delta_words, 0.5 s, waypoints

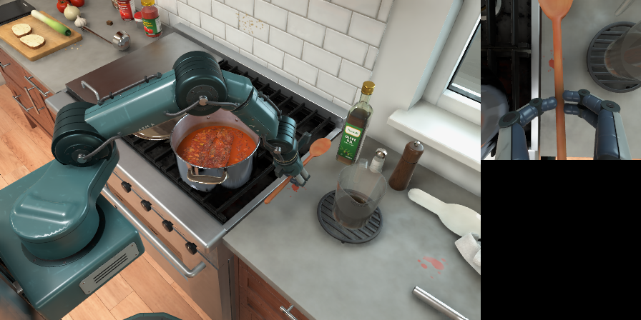R 135 783 649, 23 94 25, 77 -2 -64, 6, tips 0 -12 108, 10 9 109, -10 8 108. Camera 900, 0 74 67, 100 0 0

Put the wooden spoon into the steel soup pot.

R left 41 up 59 away 10 tipnear 2 ccw 9 tipright 1 close 6t500513490i500487492m500491495
